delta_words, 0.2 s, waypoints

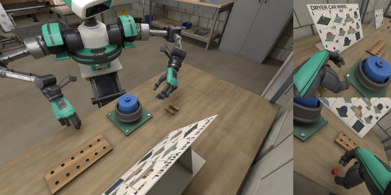R -344 562 435, 0 100 0, 69 0 -72, 36, tips 15 21 125, 23 72 126, 6 72 126, -10 41 66, -21 39 60. L 53 471 550, -63 76 -16, -26 -2 96, 46, tips 15 -17 124, 24 -77 125, 6 -77 125, -10 -41 65, -21 -39 59. Base. Camera 1471, 0 68 74, 100 0 0

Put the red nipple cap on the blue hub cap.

R near 1 tipaway 0 close 1t500500500i500500500m500500500r500500499l500500500 L right 28 down 6 away 4 tipnear 3 cw 1 tipleft 6 open 1t500500500r500500501l500501501 B500500500
